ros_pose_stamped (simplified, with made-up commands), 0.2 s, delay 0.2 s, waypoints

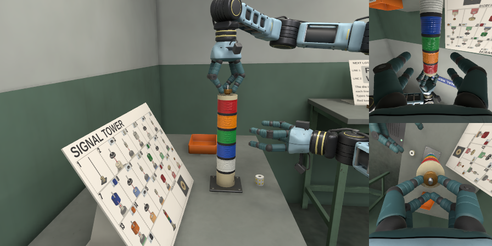R 531 -138 309, -1 0 -100, 93 37 -1, 21, tips 18 -19 130, 19 19 130, -19 6 126, -19 -6 126. L 432 -71 190, 88 -48 0, 48 88 0, 74, tips 19 45 131, 19 -45 131, -19 -45 131, -19 45 131. Base. Camera 551 650 407, 13 -96 -25, -99 -13 -2
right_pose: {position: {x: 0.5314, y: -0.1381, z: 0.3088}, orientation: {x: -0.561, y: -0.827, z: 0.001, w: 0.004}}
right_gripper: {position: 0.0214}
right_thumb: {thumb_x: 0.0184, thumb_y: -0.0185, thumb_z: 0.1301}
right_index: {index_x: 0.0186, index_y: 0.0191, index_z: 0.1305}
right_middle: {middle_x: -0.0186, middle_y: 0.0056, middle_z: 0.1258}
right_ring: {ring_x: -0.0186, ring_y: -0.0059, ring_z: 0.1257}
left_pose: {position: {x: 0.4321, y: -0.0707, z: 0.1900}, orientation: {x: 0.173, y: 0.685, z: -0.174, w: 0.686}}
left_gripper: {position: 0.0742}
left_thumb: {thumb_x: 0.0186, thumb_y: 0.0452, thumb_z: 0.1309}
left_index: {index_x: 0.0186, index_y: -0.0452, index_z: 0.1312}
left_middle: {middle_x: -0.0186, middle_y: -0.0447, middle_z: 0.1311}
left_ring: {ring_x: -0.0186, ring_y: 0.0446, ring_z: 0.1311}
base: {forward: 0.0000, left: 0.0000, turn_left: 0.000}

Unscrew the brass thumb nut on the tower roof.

right_pose: {position: {x: 0.5423, y: -0.1216, z: 0.3098}, orientation: {x: -0.041, y: -0.999, z: 0.002, w: 0.000}}
right_gripper: {position: 0.0056}
right_thumb: {thumb_x: 0.0184, thumb_y: -0.0050, thumb_z: 0.1251}
right_index: {index_x: 0.0176, index_y: -0.0034, index_z: 0.1210}
right_middle: {middle_x: -0.0186, middle_y: -0.0009, middle_z: 0.1228}
right_ring: {ring_x: -0.0186, ring_y: 0.0005, ring_z: 0.1228}
left_pose: {position: {x: 0.4313, y: -0.0710, z: 0.1894}, orientation: {x: 0.176, y: 0.685, z: -0.178, w: 0.684}}
left_gripper: {position: 0.0741}
left_thumb: {thumb_x: 0.0186, thumb_y: 0.0453, thumb_z: 0.1309}
left_index: {index_x: 0.0186, index_y: -0.0454, index_z: 0.1312}
left_middle: {middle_x: -0.0186, middle_y: -0.0448, middle_z: 0.1311}
left_ring: {ring_x: -0.0186, ring_y: 0.0448, ring_z: 0.1311}
base: {forward: 0.0003, left: -0.0010, turn_left: 0.000}
